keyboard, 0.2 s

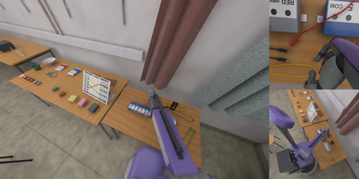R 253 814 550, 75 52 41, -43 86 -29, 9, tips 17 28 104, 17 68 106, 7 37 86, -8 32 79, -18 32 70. Base. Head 23 49. Camera 926, 0 75 66, 100 0 0

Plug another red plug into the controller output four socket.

> a4 f6 w9 k4 q6 x1
